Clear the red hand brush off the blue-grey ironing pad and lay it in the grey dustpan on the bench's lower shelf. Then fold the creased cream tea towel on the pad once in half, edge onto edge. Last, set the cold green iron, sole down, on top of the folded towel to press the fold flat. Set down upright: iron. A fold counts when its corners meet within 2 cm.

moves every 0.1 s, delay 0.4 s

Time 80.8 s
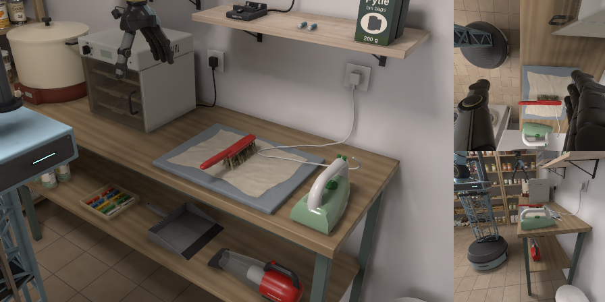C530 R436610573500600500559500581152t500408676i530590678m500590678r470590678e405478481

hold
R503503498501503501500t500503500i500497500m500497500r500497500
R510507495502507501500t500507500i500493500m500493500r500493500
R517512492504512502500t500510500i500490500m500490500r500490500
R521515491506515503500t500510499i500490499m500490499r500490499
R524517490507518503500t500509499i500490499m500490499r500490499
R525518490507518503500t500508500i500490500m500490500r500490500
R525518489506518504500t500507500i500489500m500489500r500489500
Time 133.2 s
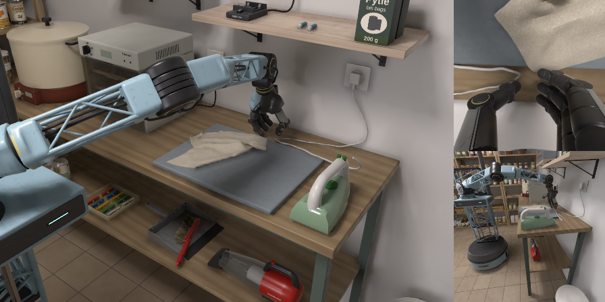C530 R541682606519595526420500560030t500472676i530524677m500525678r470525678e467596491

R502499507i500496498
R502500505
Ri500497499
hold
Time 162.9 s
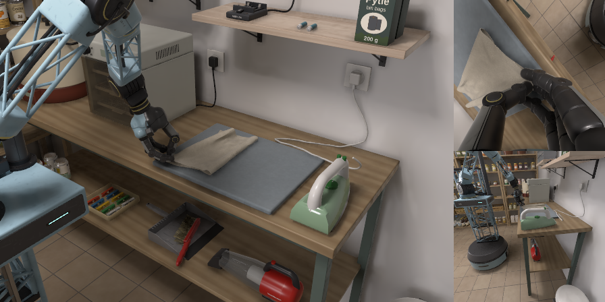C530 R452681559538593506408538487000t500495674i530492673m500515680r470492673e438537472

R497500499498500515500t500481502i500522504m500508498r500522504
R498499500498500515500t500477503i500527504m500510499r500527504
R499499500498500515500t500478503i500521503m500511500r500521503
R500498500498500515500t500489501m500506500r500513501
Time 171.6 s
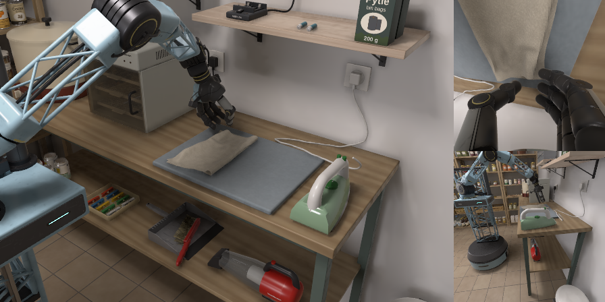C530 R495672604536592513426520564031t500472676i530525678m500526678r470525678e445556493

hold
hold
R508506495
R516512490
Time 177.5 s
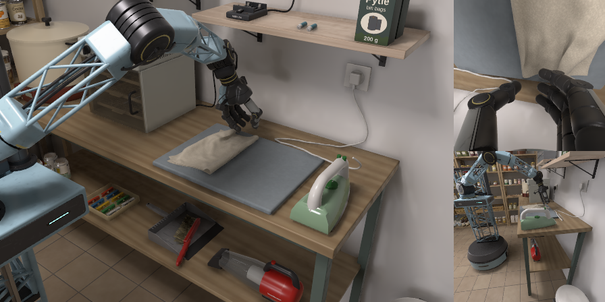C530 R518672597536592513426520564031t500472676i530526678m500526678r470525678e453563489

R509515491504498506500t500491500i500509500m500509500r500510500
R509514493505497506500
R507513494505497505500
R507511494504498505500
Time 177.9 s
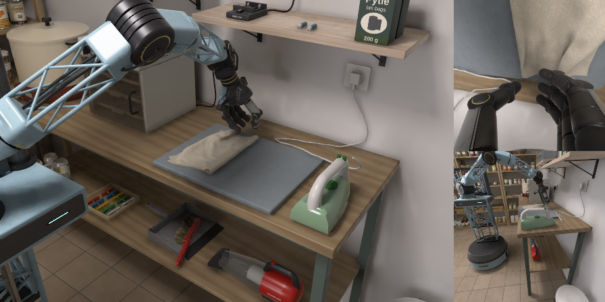C530 R519673596534593515425518563033t500471676i530527678m500527678r470527678e453563488

R505508496
Rt500499500
hold
hold
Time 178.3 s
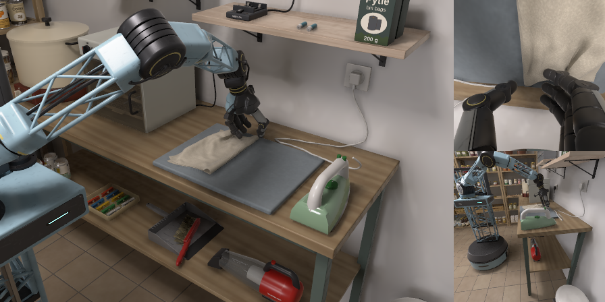C530 R522679594526594522421507561048t500463676i530535678m500535678r470535678e460569482

hold
hold
hold
hold
R500501500
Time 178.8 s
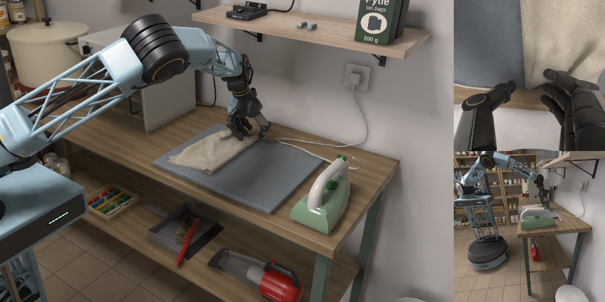C530 R523680593524594523421505561049t500463676i530535678m500535678r470536678e461571480

hold
R500502500
R500502500
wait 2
R501502500i500501501
hold
Ri500502501
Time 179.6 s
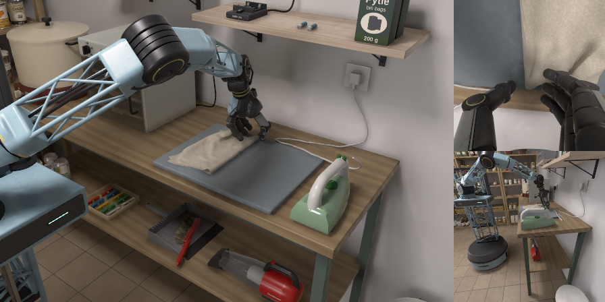C530 R523681593524594523421505561050t500462676i530535678m500535678r470536678e462571480

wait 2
R501502499
R503502498
R504502497500499500500i500502501
R506502495
R507502494500500499500
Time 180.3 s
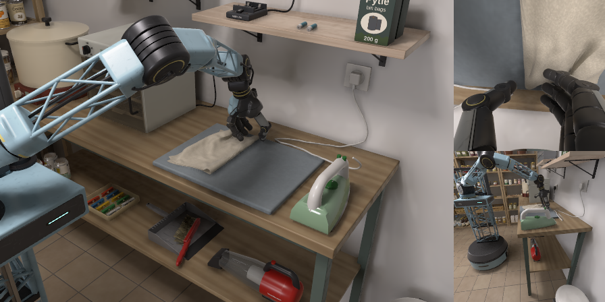C530 R523681593524594523421505561050t500462676i530535678m500535678r470536678e462572480

R506502494i500498500
R506503495i500496500
R506503494
R506502494i500495500
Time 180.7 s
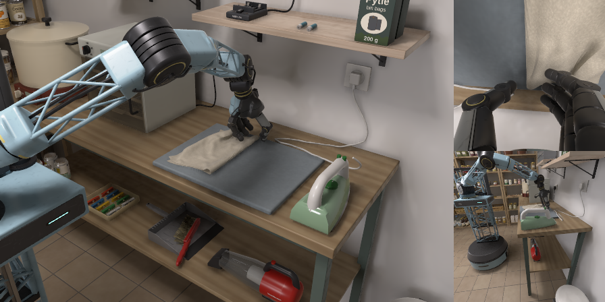C530 R524681593522595523420504560050t500462676i530539679m500535678r470536678e463572479

R506502494i500494500
R507502494
R506502494i500495499
R505502496
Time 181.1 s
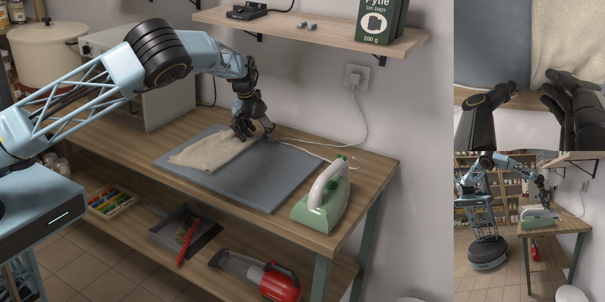C530 R526681591523595523421504561050t500462676i530539679m500535678r470536678e463573477

Ri500496499
R501502499
hold
hold
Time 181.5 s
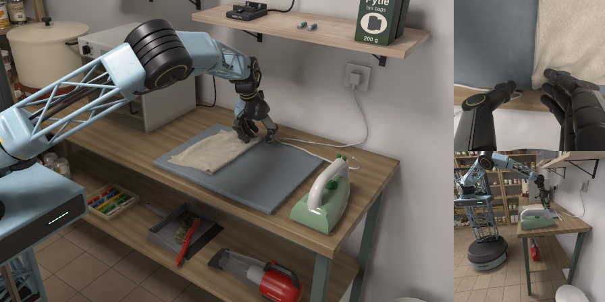C530 R529681588523594523421504561050t500462676i530536678m500535678r470536678e464573476

R498489498i500499501
R493477495
R479471491499500498500i500501501
R465477487498501498500i500502500
R455486485497501498500
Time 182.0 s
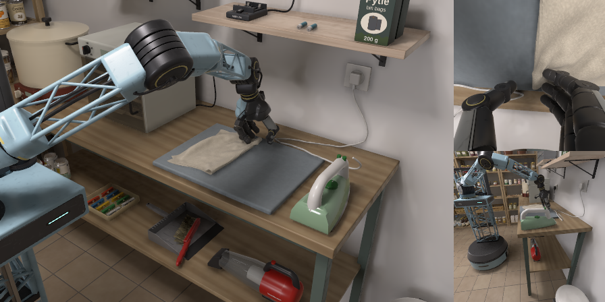C530 R529681588523594523421504561050t500462676i530534677m500535678r470536678e464573476

R451494482496501498500e476464493
R449497481496501498500
R448498481497501499500
R448498482497501499500
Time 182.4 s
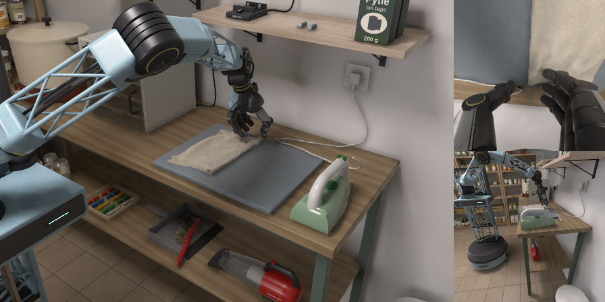C530 R521672585525594522421507561050t500462676i530534678m500535678r470536678e458561473

R450498482496501499500
R453499484496501499500
R458501483497501499500
R464504485
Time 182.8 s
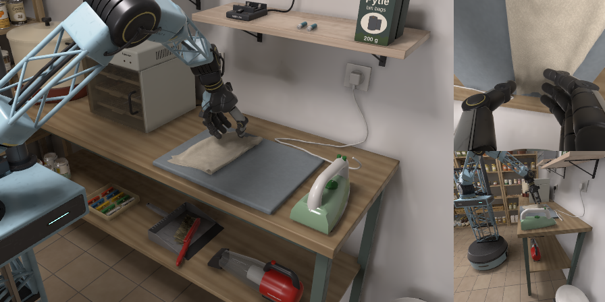C530 R501670577529594518423512562050t500462676i530535678m500535678r470536678e447546471

R470505487
R476506489
R482505491e495495498
R490503494e499498498
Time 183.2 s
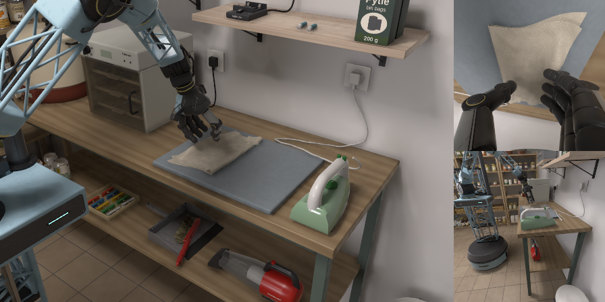C530 R481670570532594514424517563050t500462676i530535678m500535678r470536678e435535471

Re500500499
hold
hold
R496508497
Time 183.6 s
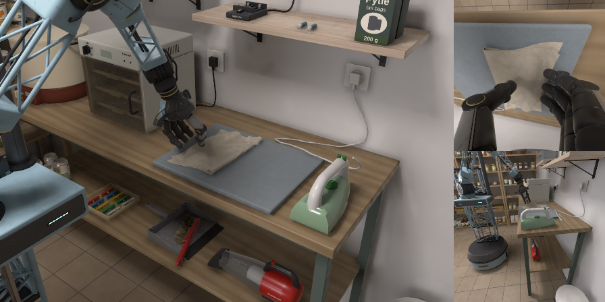C530 R470672566532594513424517562050t500462676i530535678m500535678r470536678e430530471

R493516495
R493518494
R495514495
R496508496
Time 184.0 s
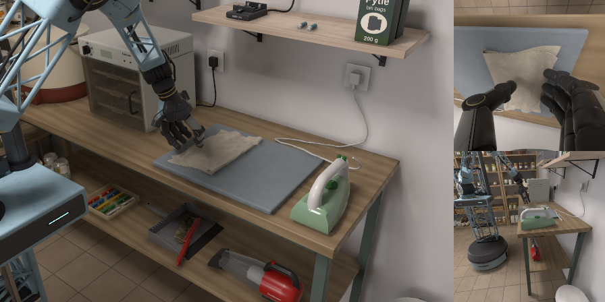C530 R470672565531594513424517562050t500462676i530535678m500535678r470536678e430530471

R498503499
hold
hold
hold
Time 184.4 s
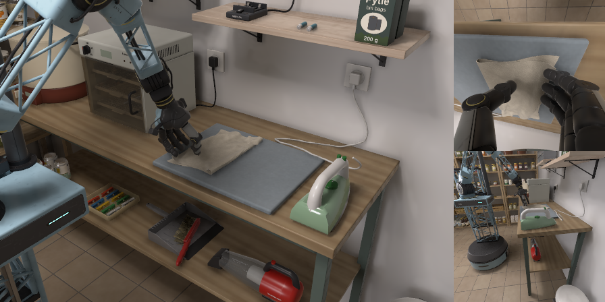C530 R467679563531594513424517562050t500462676i530535678m500535678r470536678e430531473

R500501500
hold
R501502500
Ri500501500
hold
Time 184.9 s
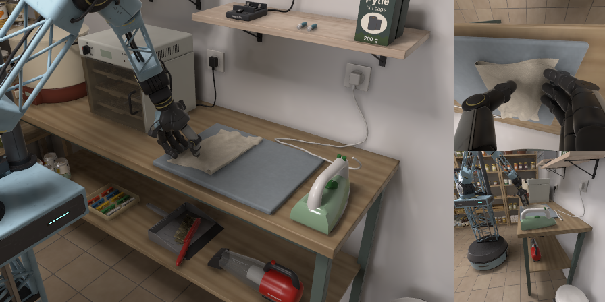C530 R467679563531594513424517562050t500462676i530535678m500535678r470536678e430531474

hold
R500501500
hold
hold
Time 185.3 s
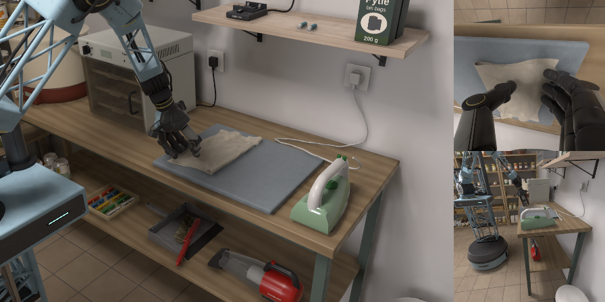C530 R467680563531594513424517562050t500462676i530535678m500535678r470536678e431532474

R500501499
R499502498500501499500
R497502497
R496502495i500502501
R496502494
R496503494
R496503494
R496503494i500504502
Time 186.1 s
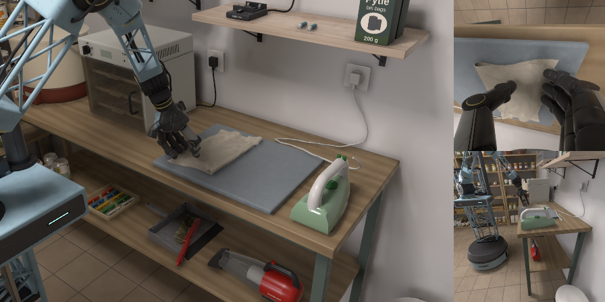C530 R466680562532594513424517563050t500462676i530534677m500535678r470536678e430531474

R497503495i500505502
hold
Ri500506502
Ri500507502
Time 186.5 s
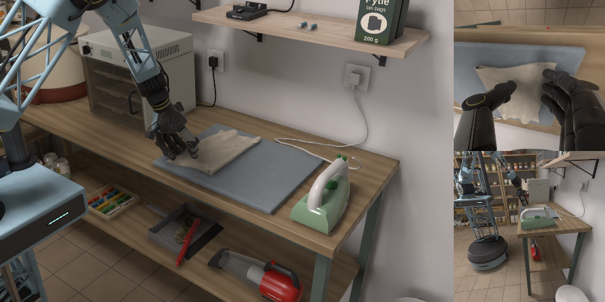C530 R465680561532594513424517563050t500462676i530533677m500535678r470536678e429530474

hold
R499496498t500497500i500511502m500503500r500503500
R499483497t500495500i500514502m500505500r500505500
R508472493i500513501
R523468486498499500500i500502499
R538474479497499500500i500496499
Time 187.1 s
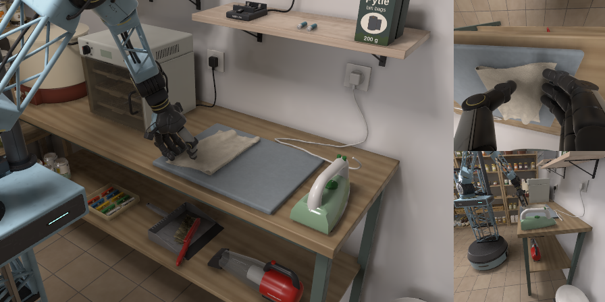C530 R464680560531594513424517563050t500462676i530533678m500535678r470536678e429530473

R547481475497499500500i500494499
R548486474497499499500
R550487473497499499500
R550488474497500500500
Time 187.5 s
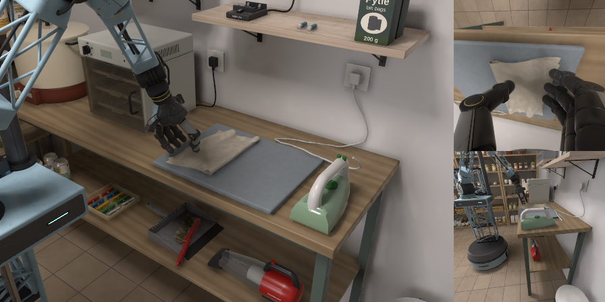C530 R468671557532594512424518563058t500458676i530547679m500540678r470540678e426526467

R550488474497500500500e517509479
R549488474497499499500e516509480
R549488473497499499500
R549488474497499499500
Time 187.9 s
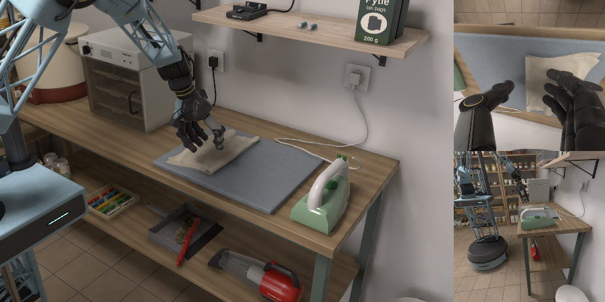C530 R488664546532594508423521560059t500458676i530541678m500540678r470540678e430527457

R549488474496499499500
R549488474496499499500
R549488474497499499500
R549488474497500499500
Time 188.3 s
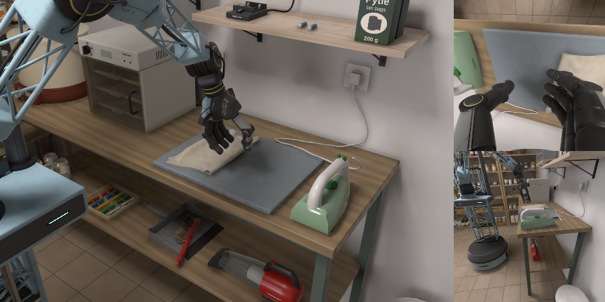C530 R508659535532595505422523558059t500458676i530541678m500540678r470540678e437530448

R549488474497500499500
R546488475497499499500e516516491
R544489476497499498500e515516492
R539490478497499498500
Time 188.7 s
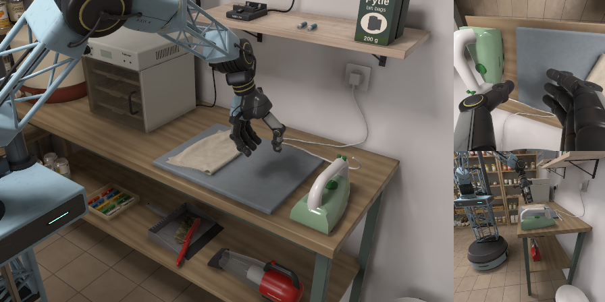C530 R529654524532595501421526556059t500458676i530541678m500540678r470540678e443536442

R533492483
R528493486498500499500
R523494488498500499500
R515496492
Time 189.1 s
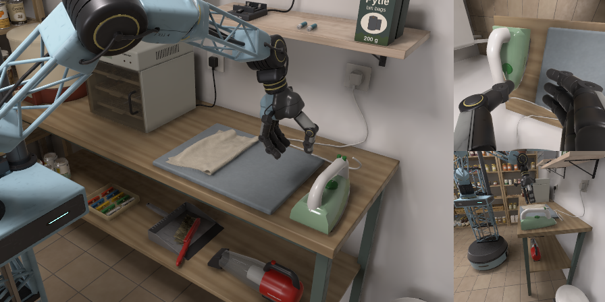C530 R548649513532595497421529554059t500458676i530541678m500540678r470540678e449542438

hold
hold
hold
R509510496500502500500
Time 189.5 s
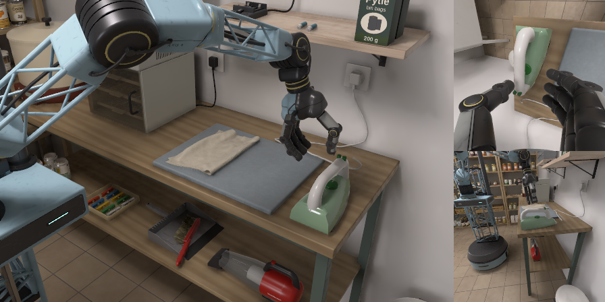C530 R561646507533594495420530552059t500458676i530541678m500540678r470540678e454548438

R517520492500503500500
R521529490500503500500
R518528492500502499500
R513524494500502499500
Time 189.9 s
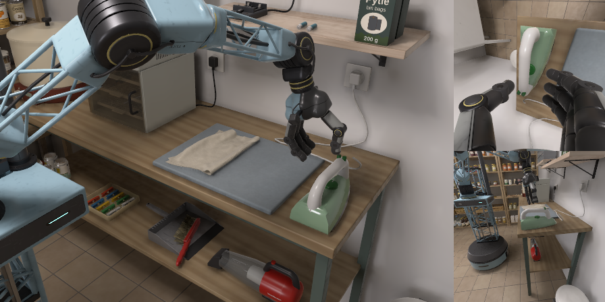C530 R562646506533594494421531552059t500458676i530541678m500540678r470540678e454548438

R509521497
R504512499
hold
hold
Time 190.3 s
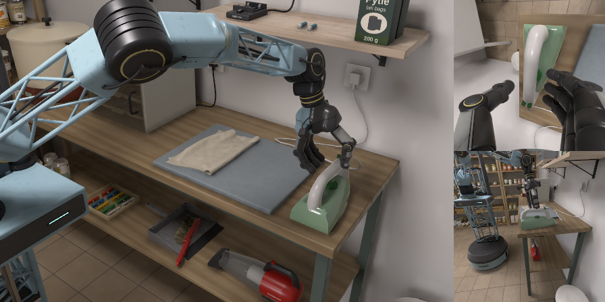C530 R569654503533594493422531555059t500458676i530541678m500540678r470540678e460556439

R500499500
Rt500502500i500498500m500498500r500498500
Rt500506500i500494500m500495500r500495500
Rt500509500i500491500m500491500r500492500
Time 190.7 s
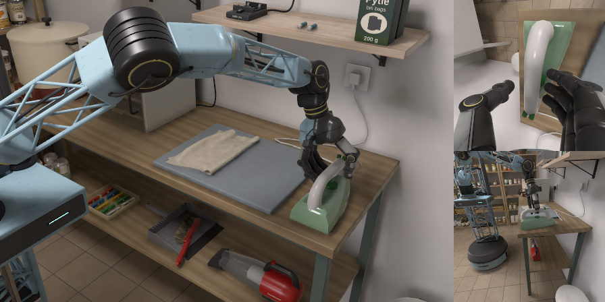C530 R572661502533594493423531556059t500458676i530541678m500540678r470540678e462559440

Rt500511500i500489500m500489500r500489500
Rt500512500i500488500m500488500r500488500
Rt500512500i500488500m500488500r500488500
Rt500513500i500488500m500488500r500497500
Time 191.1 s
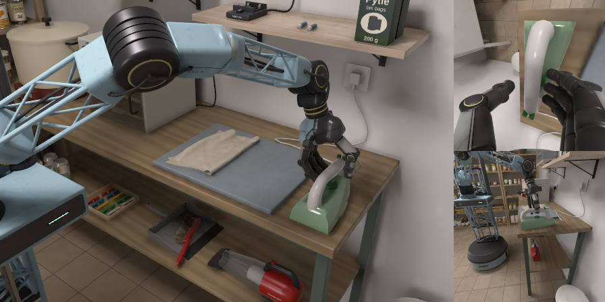C530 R572661502533594493423531556056t500459676i530539678m500539678r470539678e462559440

Rt500512500i500488500m500501500r500502500
Rt500503498i500499499m500498498r500497499
Rt500508495i500497497m500493497r500492498
R500499500t500514492i500492495m500486495r500487496
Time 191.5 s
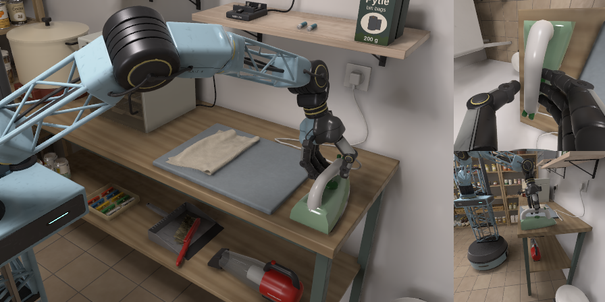C530 R572661502533594493423531556031t500472676i530526679m500526679r470528679e462559440

Rt500516493i500491496
Rt500517493i500490497m500486496r500487497
Ri500490497r500488497
hold
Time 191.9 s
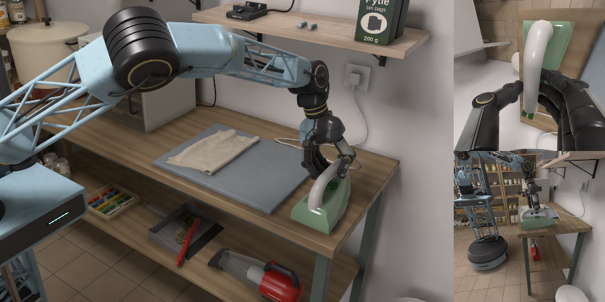C530 R572662502533594493423531556023t500478675i530521678m500525678r470527678e462559440

hold
R499483499
R499468500e493490496
R496453503
R488447507
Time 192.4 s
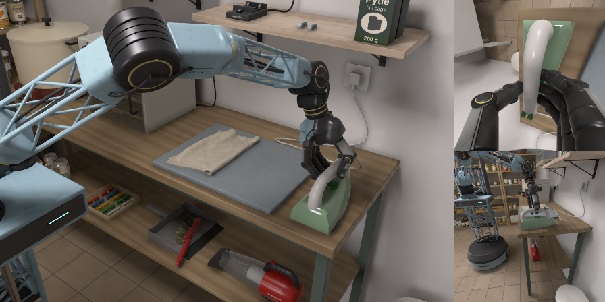C530 R572662502533594493423531556021t500479675i530520678m500523678r470525678e462559440

R477459517
R466477527
R460493533
R459496534
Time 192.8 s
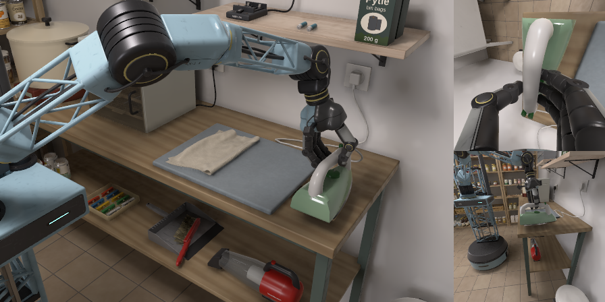C530 R571650502533594493423531556021t500479675i530519678m500523678r470526678e460556439

R458495532501500500500e487486510
R458495532e487487510
R459496532
R458496533
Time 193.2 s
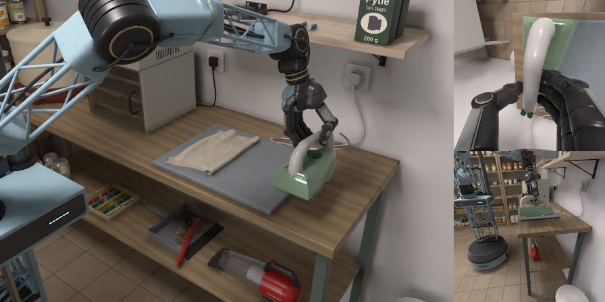C530 R558643514533594492423532556021t500480675i530519678m500523678r470525678e453547443

R458495533
R458495532r500487496
R459496532
R459496533
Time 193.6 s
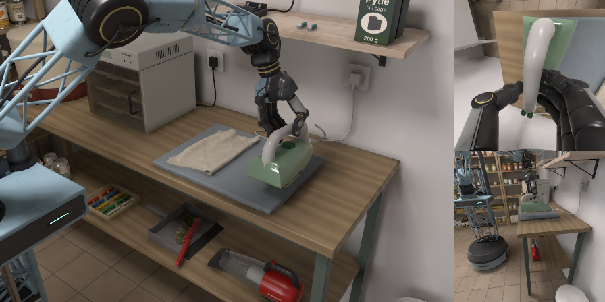C530 R542643528534594493424532556021t500480675i530519678m500524678r470525678e447541448

R459496533
R459495533e492495516
R458495532e492496516
R459496532
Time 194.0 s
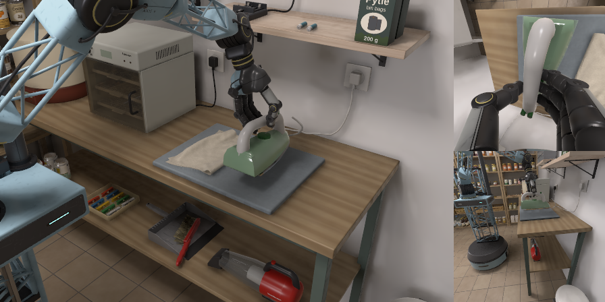C530 R525643541534594493424532556021t500480675i530519678m500523678r470525678e442536455

R460496531
R462496530
R467498526501500501500
R472500522
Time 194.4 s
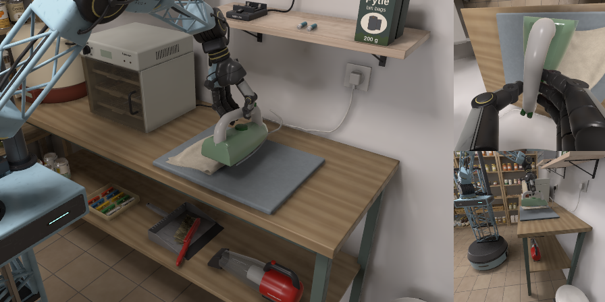C530 R508643555534594493424532556021t500480675i530519678m500523678r470525678e438534463

R478503515
R483504510
R491502505t500515494
hold
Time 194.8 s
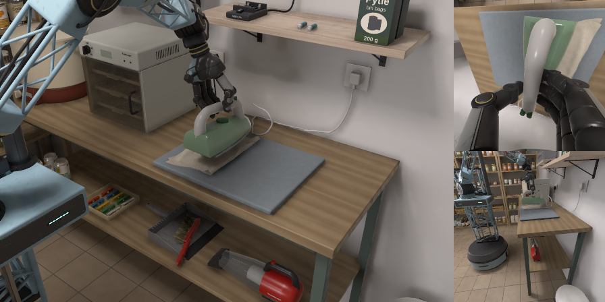C530 R495643566534594493424532557021t500480675i530520678m500524678r470525678e434533471

R499497500
hold
R498496500
hold
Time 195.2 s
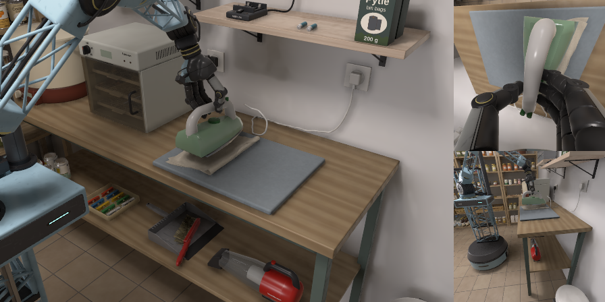C530 R489646571533594493424531557021t500479675i530520678m500523678r470525678e433534475

hold
R498495499
hold
hold
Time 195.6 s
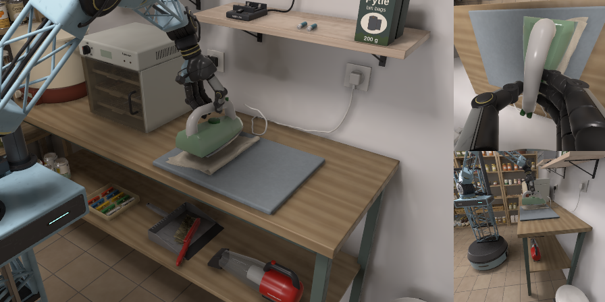C530 R489646571533594493424531557021t500479675i530520678m500523678r470525678e433534475

hold
hold
R498500499501498500500
R498505499503497500500
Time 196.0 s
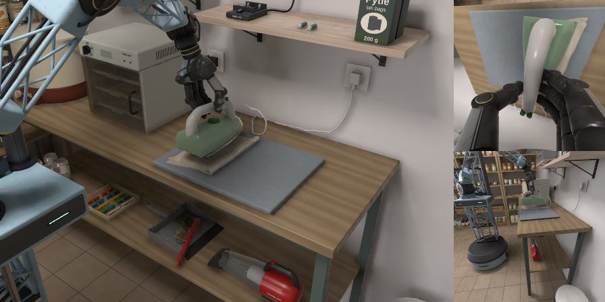C530 R488646571533594493424531557021t500479675i530520678m500523678r470525678e433533475

R498509499504497500500
R499509499504498499500r500487495
R498508499502498499500
R498507500
R498505500501499501500
